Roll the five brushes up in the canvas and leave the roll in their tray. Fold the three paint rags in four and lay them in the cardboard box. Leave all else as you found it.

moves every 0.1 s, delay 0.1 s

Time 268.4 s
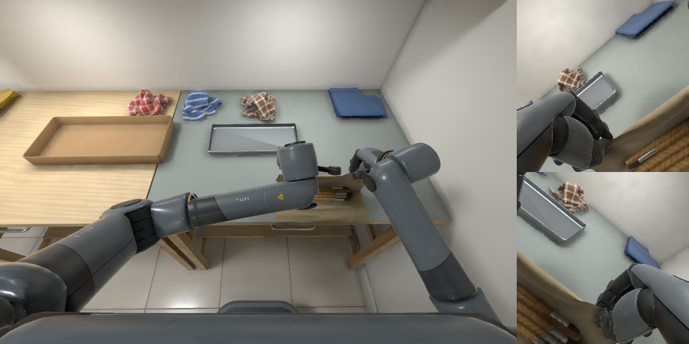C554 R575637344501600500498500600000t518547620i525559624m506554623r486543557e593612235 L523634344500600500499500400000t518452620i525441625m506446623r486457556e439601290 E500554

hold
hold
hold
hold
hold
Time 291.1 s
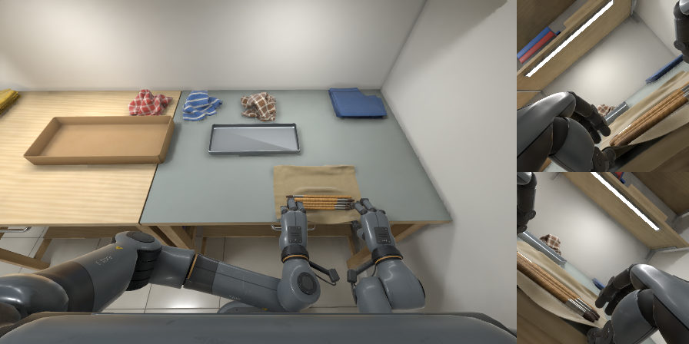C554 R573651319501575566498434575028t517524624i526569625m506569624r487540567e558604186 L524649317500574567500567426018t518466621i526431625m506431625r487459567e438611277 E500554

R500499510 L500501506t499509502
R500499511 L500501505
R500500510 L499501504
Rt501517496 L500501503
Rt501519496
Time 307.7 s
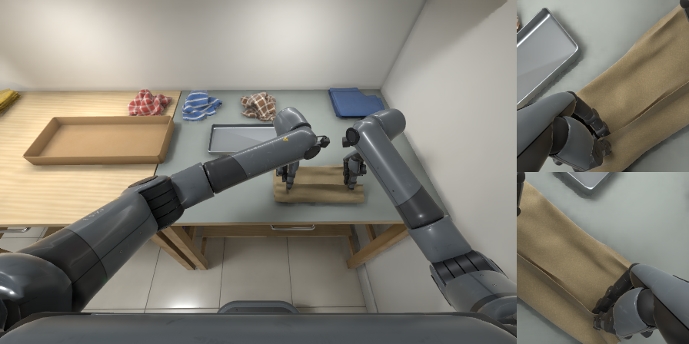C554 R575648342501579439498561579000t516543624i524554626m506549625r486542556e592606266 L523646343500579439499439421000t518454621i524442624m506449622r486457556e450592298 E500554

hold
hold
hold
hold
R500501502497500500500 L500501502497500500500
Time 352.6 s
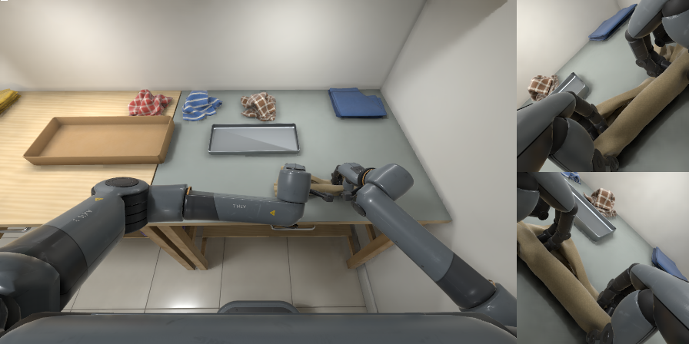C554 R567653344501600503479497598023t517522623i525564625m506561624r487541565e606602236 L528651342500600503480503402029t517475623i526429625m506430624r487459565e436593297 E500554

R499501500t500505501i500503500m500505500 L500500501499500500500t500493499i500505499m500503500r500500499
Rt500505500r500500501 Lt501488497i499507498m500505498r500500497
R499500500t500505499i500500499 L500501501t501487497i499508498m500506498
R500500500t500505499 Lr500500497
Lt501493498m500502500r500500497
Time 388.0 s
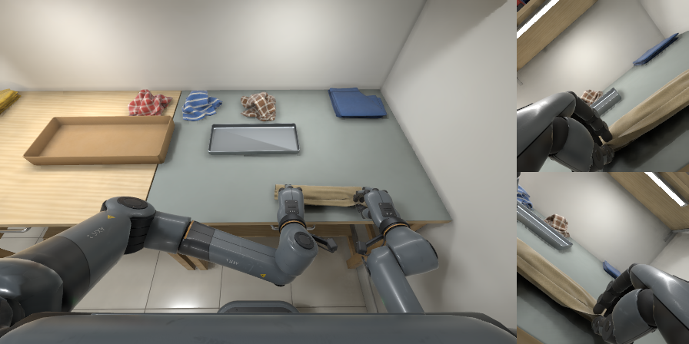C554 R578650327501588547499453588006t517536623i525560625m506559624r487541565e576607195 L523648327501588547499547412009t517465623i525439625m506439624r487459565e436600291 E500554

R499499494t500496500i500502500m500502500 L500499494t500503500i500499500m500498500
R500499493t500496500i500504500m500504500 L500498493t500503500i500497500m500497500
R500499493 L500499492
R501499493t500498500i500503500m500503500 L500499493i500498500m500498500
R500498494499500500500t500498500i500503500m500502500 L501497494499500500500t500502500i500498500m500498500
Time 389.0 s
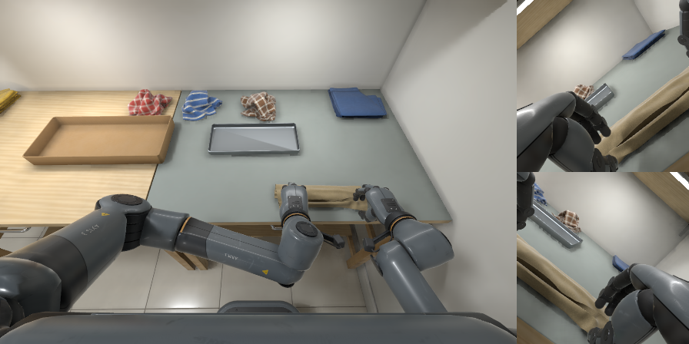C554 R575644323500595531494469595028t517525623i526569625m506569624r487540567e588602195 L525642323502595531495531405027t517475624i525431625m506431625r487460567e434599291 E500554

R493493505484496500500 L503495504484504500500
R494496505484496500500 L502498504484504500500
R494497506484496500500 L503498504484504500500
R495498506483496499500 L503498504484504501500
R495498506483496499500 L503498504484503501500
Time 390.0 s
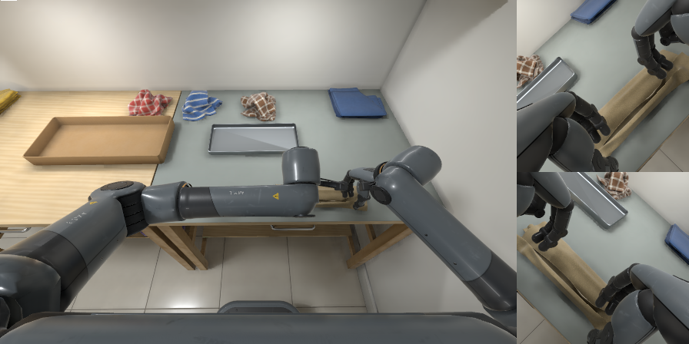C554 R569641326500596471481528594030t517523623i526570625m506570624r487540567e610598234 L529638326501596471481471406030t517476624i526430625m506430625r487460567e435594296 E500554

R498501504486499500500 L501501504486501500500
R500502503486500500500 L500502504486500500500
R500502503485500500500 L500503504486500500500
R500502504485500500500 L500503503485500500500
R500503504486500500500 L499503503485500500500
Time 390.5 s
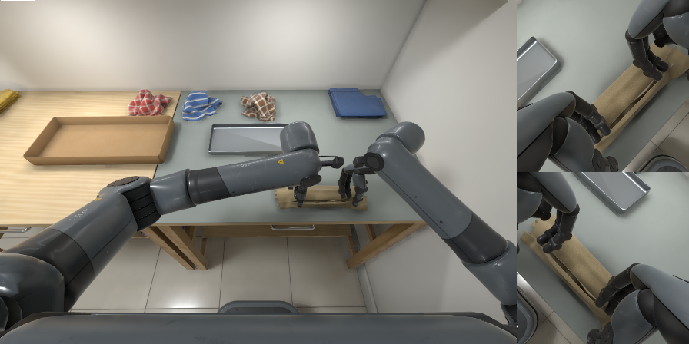C554 R568641327501584446479553582030t517523623i526570625m506570624r487540567e609597251 L529639327500584446480447418030t517476624i526430625m506430625r487460567e440593298 E500554

R500503503486500500500 L499503503486500500500
R500502503487500500500e497493524 L500502503487500500500
R500501502492500500500 L500501502492500500500
hold
hold
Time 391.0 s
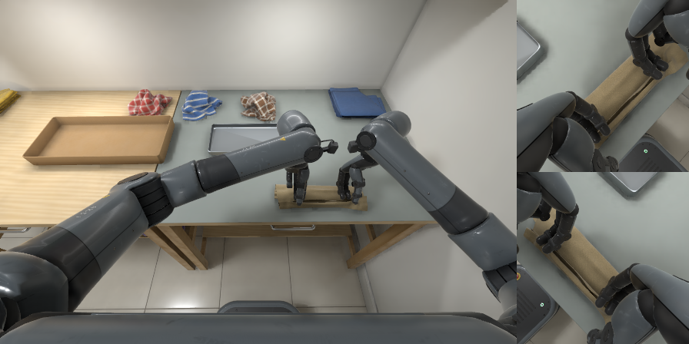C555 R568642328501571430479569569030t517523623i526570625m506570624r487540567e606595262 L529640328500571429480431431030t517476624i526430625m506430625r487460567e445591299 E500554

hold
hold
R500502501506500500500 L500502501506500500500
R500504501512500500500 L500504502513500500500
R500504500516500500500 L499504501516500500500
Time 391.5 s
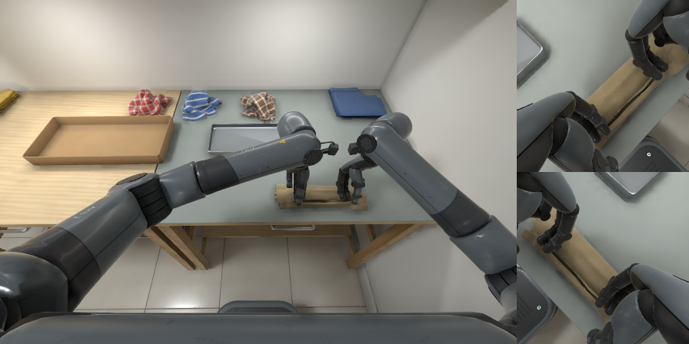C555 R568643328501575434479565573030t517523623i526570625m506570624r487540567e607595260 L529640328500575434480435426030t517476624i526430625m506430625r487460567e445591298 E500554

R500504500516500500500 L499503501516500500500
R500505500516500500500 L500504502515500500500
R500505500515500500500 L501504502514500500500
R500504499509500500500 L500504500509500500500
R499503498 L500504498
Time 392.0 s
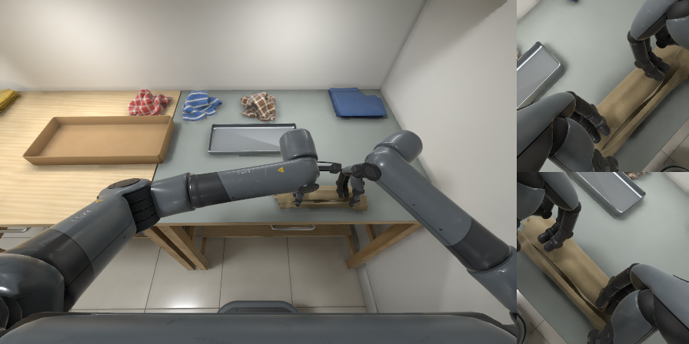C554 R568645329501590457479542588030t517523623i526570625m506570624r487540567e610596248 L529643330500590457480458412030t517476624i526430625m506430625r487460567e440593297 E500554

R499503497 L500504497
R500504497 L500504497
R501503496 L500503496
R500503495 L500503494
R500503494 L500503494
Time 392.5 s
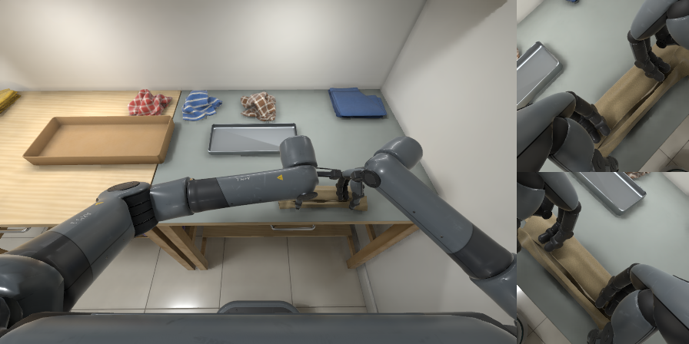C554 R568647328501591458479541589030t517523623i526570625m506570624r487540567e610596245 L529645328500591458480459411030t517476624i526430625m506430625r487460567e439594296 E500554

R500503493 L500503494
R501503494 L500503494e497500500
R500503494 L499503493
R500502494 L499503493
R500501494 L500503493
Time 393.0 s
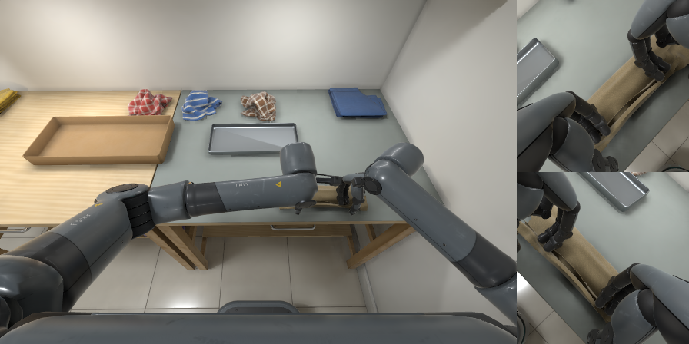C554 R568649324501591458479541589030t517523623i526570625m506570624r487540567e611596242 L529646325500591458480459411030t517476624i526430625m506430625r487460567e438595295 E500554

R500502493 L500502493
R500503492 L500502493
R500502492 L500502493
R500501492 L500502493
R500502492 L500501492
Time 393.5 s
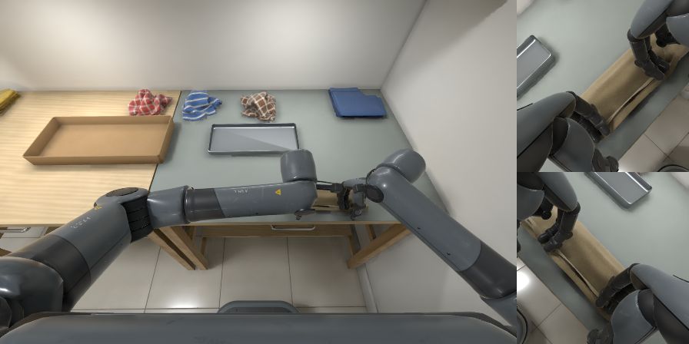C554 R568650321501591458479541589030t517523623i526570625m506570624r487540567e612596239 L529648321500591458480459411030t517476624i526430625m506430625r487460567e437597294 E500554

R500502492 L500501492
R499502492 L500501492
R499501492 L499501493
R500501493 L500501493
R501501493 L500501493
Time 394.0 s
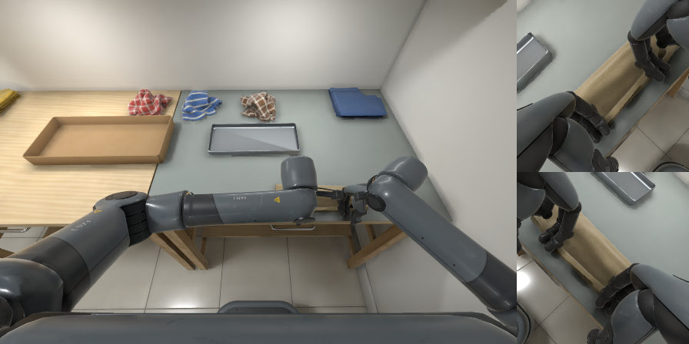C554 R568651316501591458479541589030t517523623i526570625m506570624r487540567e612595235 L529648317500591458480459411030t517476624i526430625m506430625r487460567e436598293 E500554

R500500494 L500501493
R500500494 L500500494
R500501494 L500500494
R500500494 L499499494
R500497495 L499496495
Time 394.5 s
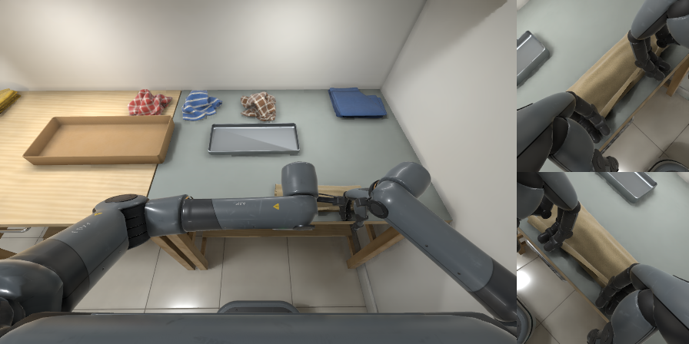C554 R568651313501591458479541589030t517523623i526570625m506570624r487540567e613594232 L529648314500591458480459411030t517476624i526430625m506430625r487460567e436599292 E500554

R499493495 L499493496
R499491496 L500491496
R500491497 L501491496
R500494499 L501494498
hold
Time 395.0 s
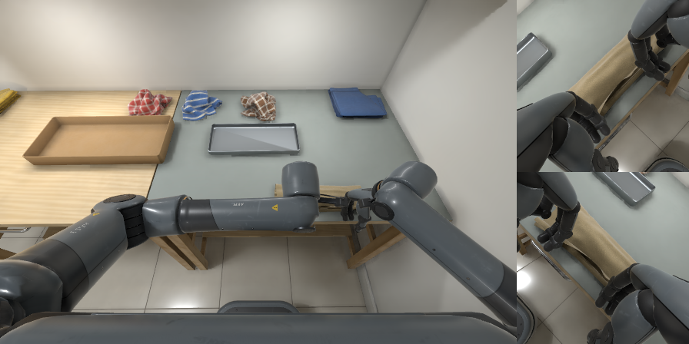C554 R568647311501591458479541589030t517523623i526570625m506570624r487540567e614593230 L529645311500591458480459411030t517476624i526430625m506430625r487460567e435599292 E500554

R500500500
hold
hold
Re492509496
Re482521493
Re475527492
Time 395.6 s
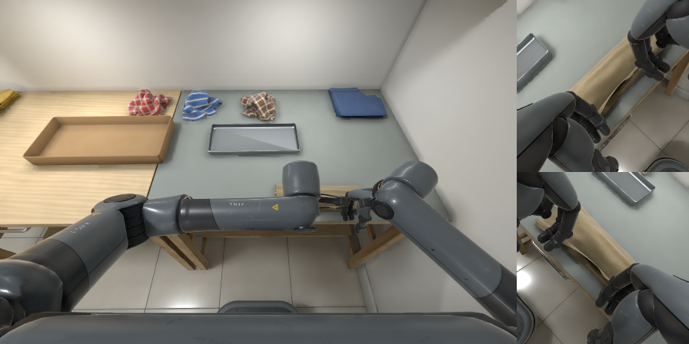C554 R568647311501591458479541589030t517523623i526570625m506570624r487540567e612595229 L529645312500591458480458411030t517476624i526430625m506430625r487460567e435599292 E500554

Re473527493
Re471525494
Re471523496
Re478516497
hold
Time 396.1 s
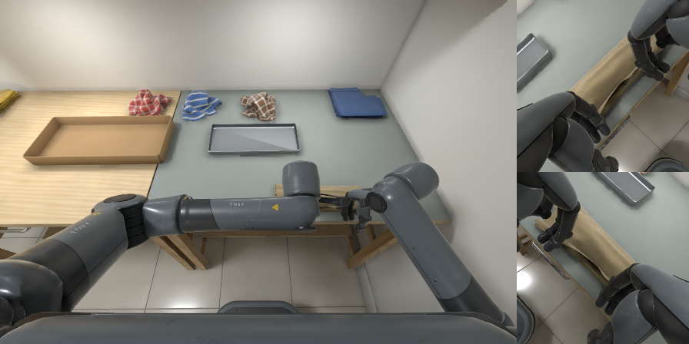C554 R568647311501591458479541589030t517523623i526570625m506570624r487540567e598608226 L529645311500591458480458411030t517476624i526430625m506430625r487460567e435599292 E500554

hold
R501499502501500500500i500501500m500501500 L499499501501500500500
R504495509504500500500t500497500i500503500m500504500 L496495508505500500500t500504500i500497500m500496500
R507490517508500500500m500503500 L492491515508500500500t500502500i500498500m500498500
R509488521510500500500t500494500i501506500m500506500 L490490520509500500500t500506500i501494500m500494500
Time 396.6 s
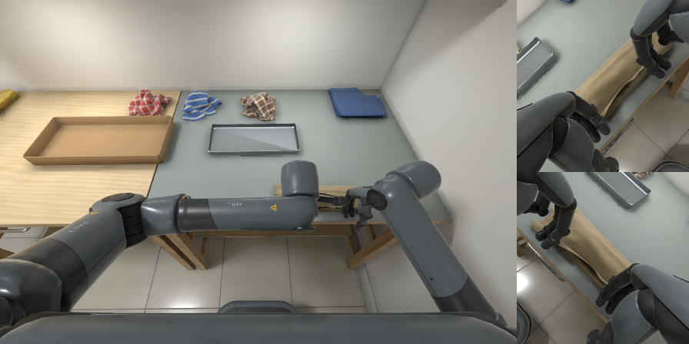C554 R569646314501592462479538590033t516522623i526572625m506572624r487540567e595610226 L528643314500593462480463409033t517478624i526429625m506428625r487460567e434598292 E500554

R509489522510500500500t500497500i500502500m500502500 L489490521510500500500t500502500i500498500m500499500e489491506
R509489522510500500500t500493500i501506500m500506500 L490490521511500500500t500507500i501494500m500494500e489491506
R510490522511501500500t500498500i500502500m500502500 L490491521510499500500t500502500i500499500m500499500e490492504
R510495521510504499500t500493500i501507500m500507500 L489495520509496500500t500506500i501494500m500494500
R510501521510507499500t500498500i500502500m500502500 L488501519510493501500t500501500i500499500m500499500
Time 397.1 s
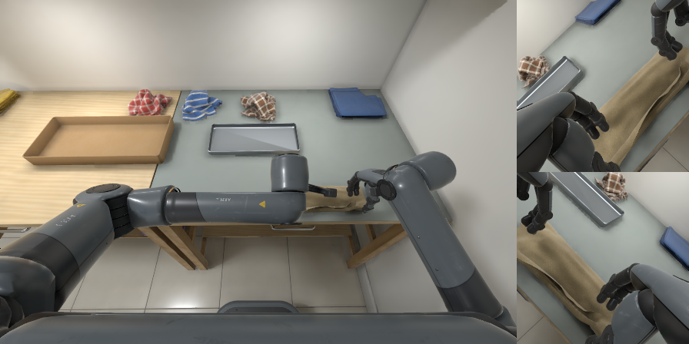C554 R575641326501598480480520596046t516516623i526578625m506578625r487540567e596610228 L522638325500598479481480404044t516483624i526423625m506423625r487460567e429594294 E500554

R510504520510508499500t500493500i501506500m500506500 L488505519510492501500t500506500i501494500m500494500
R510504520510509499500t500498500i500502500m500501500 L488505519509492501500t500502500i500499500m500499500
R510504519510509499500t500493500i501507500m500507500 L488504520509491501500t500507500i501494500m500494500
R509504518509508499500t500491500i501509500m500510500 L490504519509492501500t500511500i501490500m500490500
R506503511506505499500 L494503512506495500500i501490500m500489500
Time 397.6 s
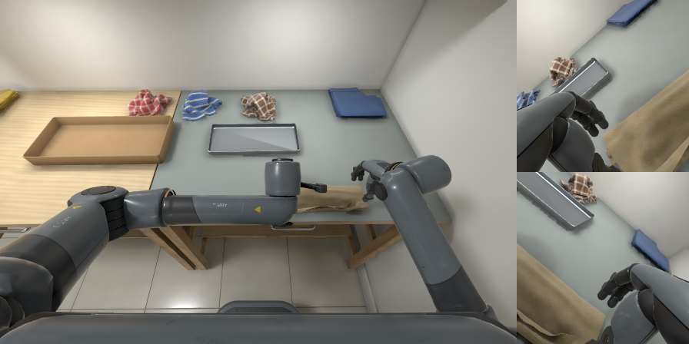C554 R580642338501600497495503600061t516508623i527586625m506586625r487540567e593612229 L516641336500600497497497400058t516490624i527416625m506416625r487460567e427594294 E500554

L498501504
R500500500m500501500
Li500499500
R500501500t501501500i500499500m500498500 L500501500t501499500i500501500m500502500
R501507501499500500500t501505500i500498500r500500499 L502507501t501495500i500503500m500503499r500500499
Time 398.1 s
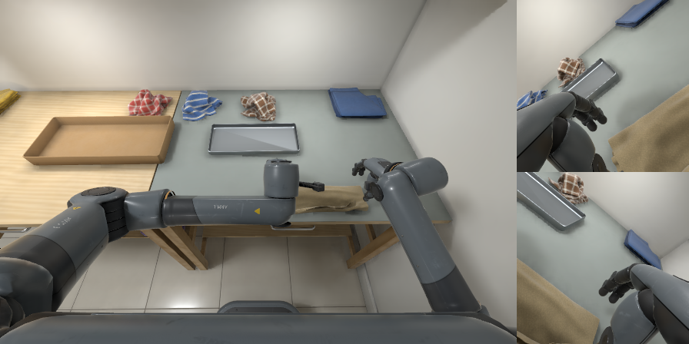C554 R581643340501600501498499600074t516502623i528592625m506592625r487540567e591613229 L515641338501600500499500400075t516499624i528408625m506407625r487460567e427595293 E500554

R501514501498500500500t500503500m500498500r500501500 L505514502499500500500t500499500i500502500m500502500r500499500
R501517500497500500500t500505500i500497500m500497500r500500499 L507517502t500497500i500502500m500502500r500499500
R501517500t500513500i499493500m500493499r500500498 L505517502499500500500t500485500i499508500m500508500r500500498e507501501
R501513500499500500500t500499500i500499500m500499500r500500501 L503513501499500500500t500497500i500502500m500502500r500501500
R500509499t500496500r500500501 L501508501t500503500i500499500m500499500
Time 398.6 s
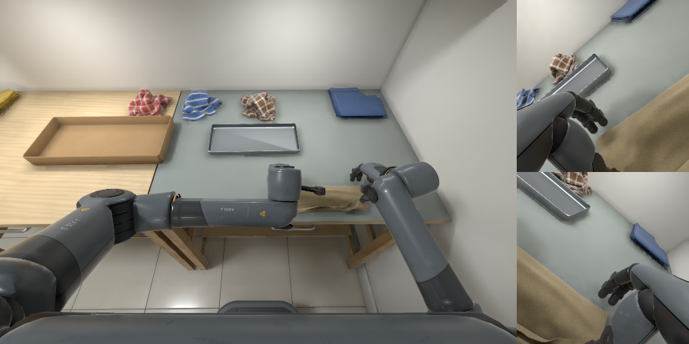C554 R582650340501600497498503600058t517512624i527586625m506586624r487540565e590613229 L517649339500600499499499400058t517489624i527415625m506414625r487459565e429596293 E500554

R500507499 L501505500
R500506499 L500506500
R500506500 L500506500
R500506500 L500506500
R500505500
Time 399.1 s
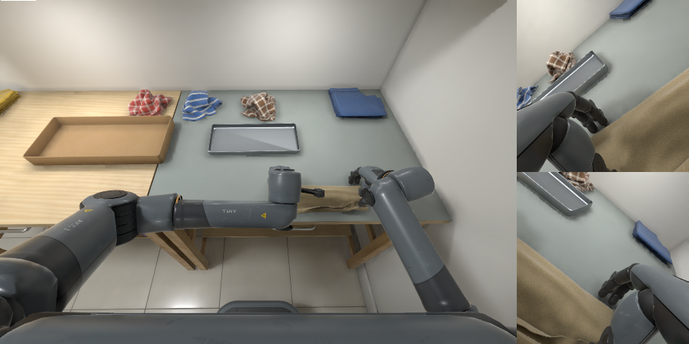C554 R582654340501600497498503600066t517505624i527588625m506588624r487540567e590614229 L518651340500600499499499400067t517495624i527412625m506412624r487460566e431597293 E500554

hold
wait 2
Rt500503500i500499500m500499500 Lt500501500m500500501
Rt500508500i500496500m500496500r500500499 Lt500493500i500504500m500504500r500499499
R500505499t501514500i499493500m500493500r500500497 Lt501481499i499510500m500510499r500500498
Rt500499500i500498500m500499501r500500501 Lt502470496i499516499m500516498r500500497
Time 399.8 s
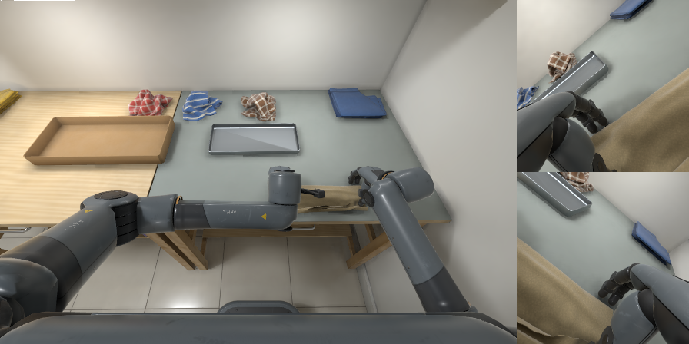C554 R582654340501600498498502600063t517508624i527588625m506588624r487540566e590614229 L518652340501600500500500400066t517494624i527412625m506412624r487460566e431597293 E500554

Rt500494500r500500501 L500505499t502477497i499514499m500512499r500500497
Rt500492500r500500502 Lt501490498i499512499m500508500r500500497
Lt499504501m500504501r500500497
Rt500499500 Lt498513502i499505500m500499501r500500497
Rt500503500i500498500m500499500 Lt499512502i500503500m500497501r500500499
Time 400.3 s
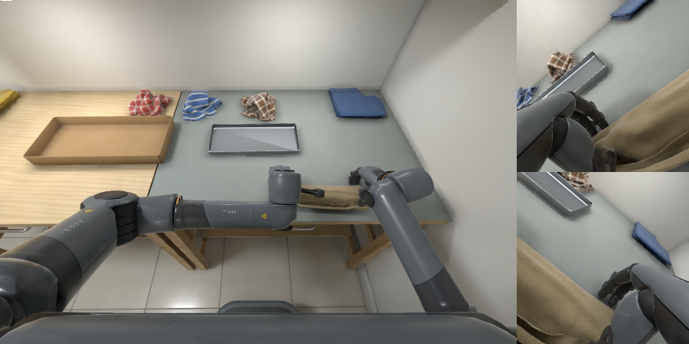C554 R582654340501600499498501600063t517507624i527587625m506586624r487540567e590614228 L518652340501600500500500400029t518471622i526422624m506428623r487460562e431597293 E500554

Rt500511500i500494500m500495500r500500498 Lt499512501i500500501m500493501r500500502
Rt501520498i499490500m500491499r500500497 L500505497t500513501i500496500m500490501r500500505
Rt501523497i499486500m500487499r500500497 Lt500512500i501494500m500491500r500500506
Rt500493500i500499500m500502501r500500502 Lt500509500i501494500m500493500
R501505499t499483501 Lt500509500m500494500
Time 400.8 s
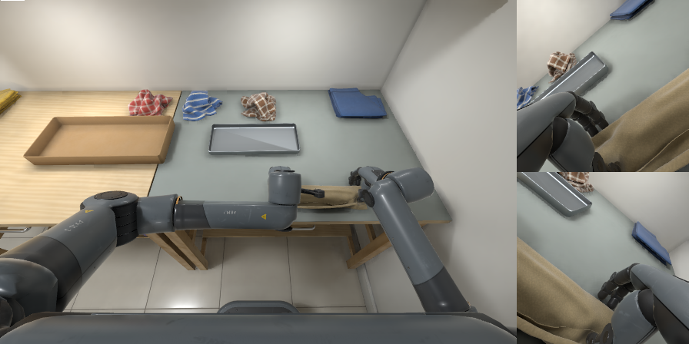C554 R582654340501600498498502600040t517523623i527583625m506578623r487540564e590614229 L518652340501600500500500400049t517485624i527419625m506420624r487460565e431597293 E500554

Rt499478501 Li500495500m500495501
Rt500492500m500505500 Lt500502500i500495500m500495501
Rt501500500 Lt500499500i500495500
Rt500503500m500505501 Lt500498500
Rt500501500i500499500m500501500 Lt500498500i500500501m500499501
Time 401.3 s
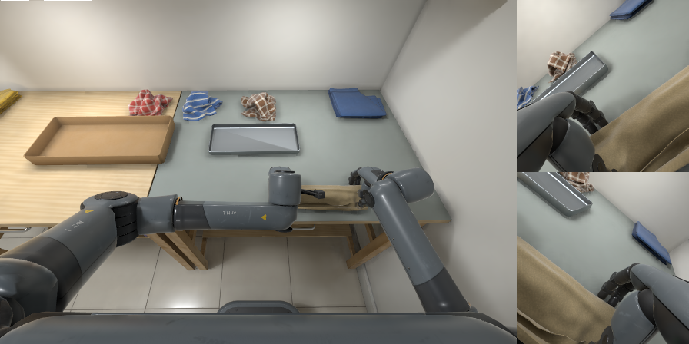C554 R582654340501600498498502600060t517507624i527584624m506583624r487540567e590614229 L518652340501600500500500400060t517493624i527417624m506416624r487460567e431597293 E500554

Rt500511500i500494500m500495500r500500498 Lt500489500i500505500m500504500r500500499
Rt501521498i499489500m500490499r500500497 Lt501480498i499510499m500509499r500500497
R501504500t502526496i499486499m500487498 L500505500t501477497i499513499m500512498
Rt502523495i499483498m500487497r500500497 Lt502479496i499514498m500511498r500500497
Rt501510498m500492499r500500497 Lt501491499i499513499m500507500r500500497
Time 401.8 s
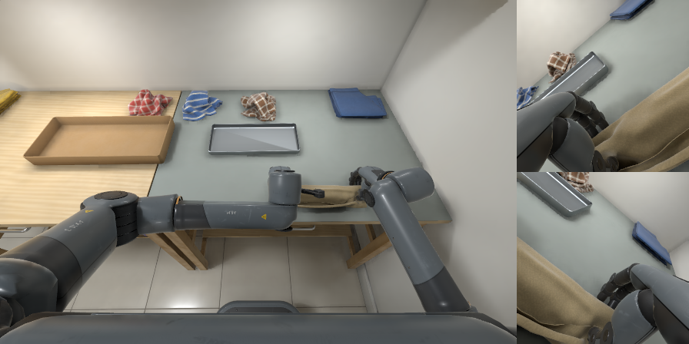C554 R582654340501600498498502600029t518529621i526577624m506572623r487540564e590614228 L518652340501600500500500400032t518472622i526422624m506427623r487460564e431597292 E500554

Rt500501500i499491499 Lt500500501i499510499
Rt499494502i500499501m500501502r500500501 L499504497t499506502i500503500m500499501r500500499
Rt499486503i501506501m500508502r500500503 L499504497t499512502i500498500m500494501r500500503
R501504498t499482503i501509501m500511502r500500505 Lt499515502i500495501m500491502r500500505
Ri501510501m500509501 Lt499512501i500495501m500493501
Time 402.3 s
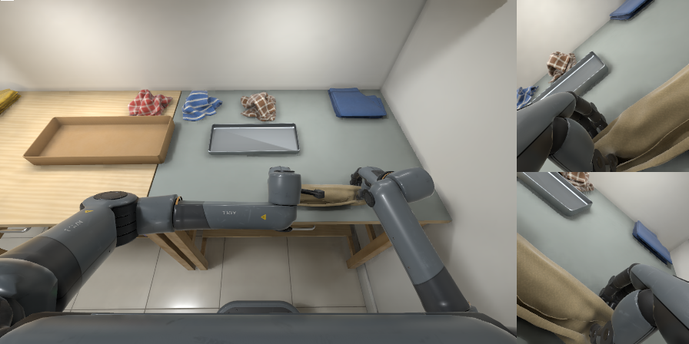C554 R582654340501600498498502600027t518527622i526569623m506571624r487540564e590614229 L518652340501600500499500400031t517474623i526426624m506427624r487460563e431597293 E500554

Rt499490501i501511501m500507501 Lt499511501
Rt499493500i501510501m500505501 Lt500508500i500496500m500497500
Ri501510501m500505501 Lm500497500
Rt500497500i501509501m500505501 Lt500504500i500496500
Rt500501500i501510501 Lm500498501
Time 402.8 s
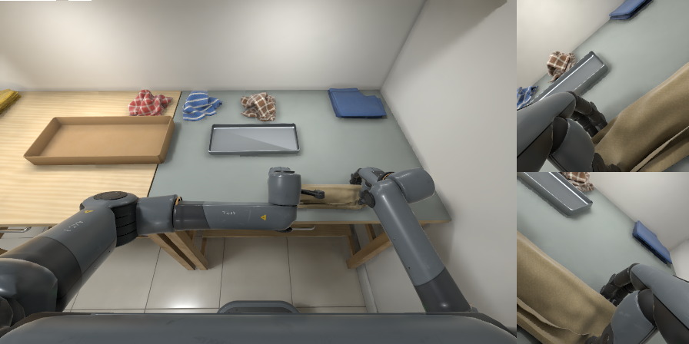C554 R582654340501600498498502600046t516514623i526575624m506577624r487540567e590614229 L518652339501600499499499400048t517487623i526423624m506422624r487460566e431597293 E500554

Rt500504500i500504501m500501501 Lt500498500i500499501m500501501
Rt501510499i500498500m500497500r500500499 L500504501t501488499i500504500m500504500r500500499
Rt501518498i499493500m500493499r500500497 Lt502476496i499510499m500509498r500500497
Rt502522496i499490499m500489498 Lt502469492i499515497m500515496
R500504499t501513497m500492498r500500497 Lt501481495m500511497r500500497
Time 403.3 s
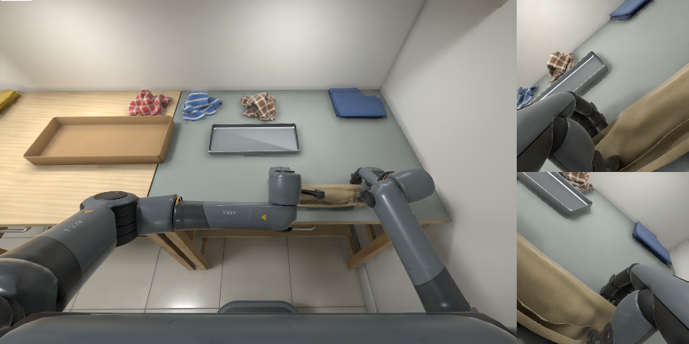C554 R582654340501600498498502600029t517527622i526572624m506573624r487541565e590614228 L518652339501600500499500400027t518471622i526426624m506428623r487460564e431597292 E500554

Rt500504499m500496499r500500498 Lt500495499i499509498m500505499r500500498
Rt499496501i500497500m500501501r500500499 L500503497t499506503i500501501m500498502r500500499
Rt499489503i500501501m500505502r500500502 Lt499515505i500495502m500493503r500500503
R500504498t499486503i500504501m500506502r500500504 Lt499519505i501492502m500491503r500500504
Rm500505501 Li501491501r500500504
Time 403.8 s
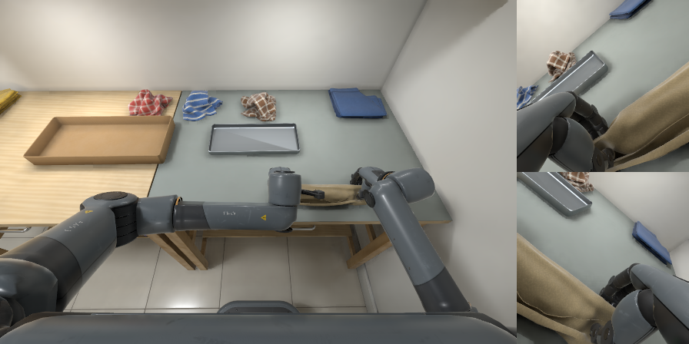C554 R582654340501600498498502600025t517528622i526570624m506570624r487540564e590614228 L518652339501600499500499400019t518468622i525434624m506431624r487460564e431597292 E500554

Rt500494501i500504501 Lt499511501i501491501m500495501
Ri500504500 Lt499511501i501492501m500496501
Lt499511501m500496501
Ri500504500 Lt499509500i501493501m500496501
Rt500499500i500504501
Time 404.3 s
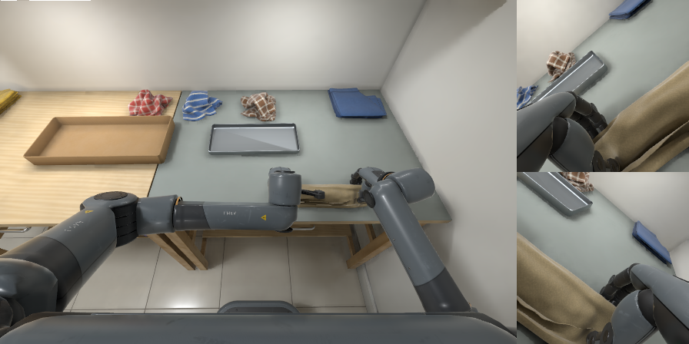C554 R582654340501600498498502600036t517521624i526573624m506574624r487541567e590614228 L518652339501600499499499400036t517480624i526427624m506427624r487460567e431597293 E500554

Lt500506500
Rt500503499i500501500 Lt501495500i500500501m500501500
R500504500t501511498i500497499m500496499r500500498 L500504501t502480497i499507499m500507498r500500498
Rt501517496i500494499m500493498r500500497 Lt503468492i499513497m500513496r500500497
Rt501518496i499492499m500491498 Lt503467489i499517496m500515495r500500497
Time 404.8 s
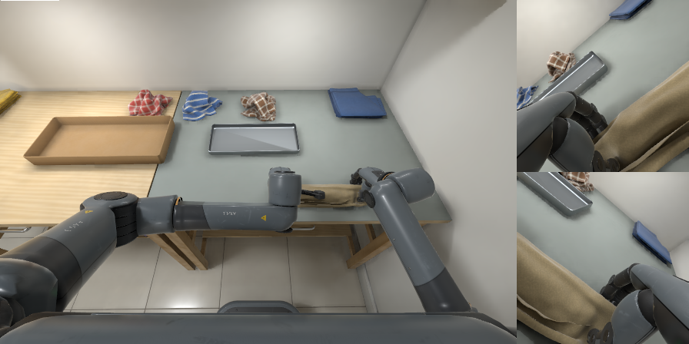C554 R582654339501600498498502600029t517527622i526572624m506572624r487541566e590614228 L518652339501600500499500400027t517473622i526428624m506431623r487460566e431597292 E500554

Rt501511498r500500497 L499503498t501484495i499513497m500509498r500500497
Rt500501500m500498500r500500497 Lt500501502i500505500m500502501r500500497
Rt500497502i500496500m500500501r500500497 Lt499503502i500503500m500501501r500500498
Rt499495502r500500497 L500502499t499509504i500499501m500497502r500500501
R500503498t499495502i500498500m500501501 Lt498516504i501494501m500493502r500500504
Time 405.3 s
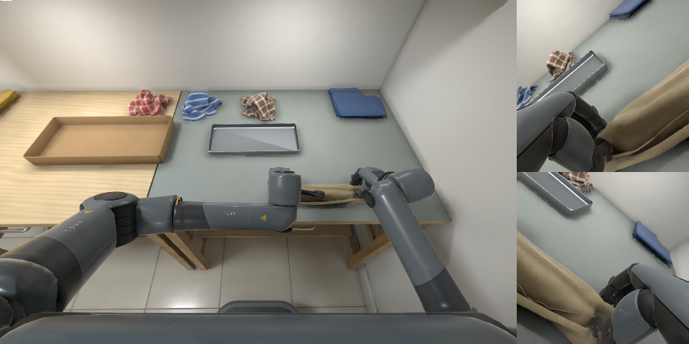C554 R582654339501600498498502600013t518537621i525567624m506566623r487541561e590614228 L518652339501600499499499400004t519458619i525438623m506439622r487460562e430597292 E500554

Rt499496502r500501498 Lt499517504i501493502m500492502r500500505
Rt500496501i500499500r500501500 Li501492502
Rr500500502 Lt499508501i501492501m500495501
Rt500498500r500500503 Lt499507501i501492501
Rt500498501r500499503 Li501492501m500497501
